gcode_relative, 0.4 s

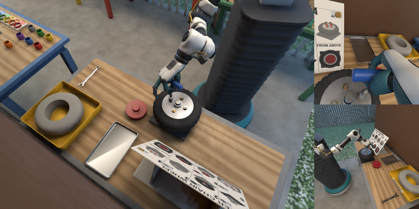R 498 -449 209, 32 10 -94, 49 -87 7, 1, tips 20 55 114, 19 36 77, 4 106 126, -9 39 57, -23 37 52. Base. Camera 961 -440 887, -51 -7 -86, -13 99 -1

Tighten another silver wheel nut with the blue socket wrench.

G91 G1 X-0.9 Y-4.8 Z-0.2 A0.2 B-0.3 C-15.9 S0.0
M100 (thumb) -0.9 0.9 -0.9
M100 (little) 2.1 0.4 4.2
